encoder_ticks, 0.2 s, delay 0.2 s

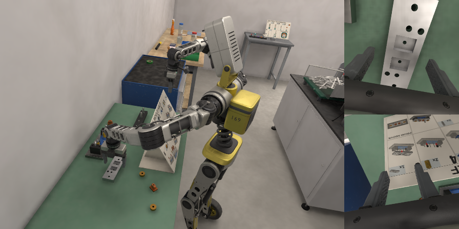R joints 120 15 -98 99 -61 86 -124, 365 4 302, 0 0 -100, -42 91 0, 44. L joints 99 78 -125 94 -90 64 -53, 381 461 42, 0 0 -100, -93 -37 0, 88. Torso joints 484. Base. Camera -248 1038 910, 41 -73 -55, -83 -54 9
3417,2213,931,3174,1355,3023,639,44,3177,2939,622,3120,1025,2773,1444,88,484,0,0,2048

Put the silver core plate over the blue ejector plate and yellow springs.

3417,2214,931,3175,1355,3023,639,44,3140,2919,615,3101,1027,2730,1446,88,484,0,0,2048
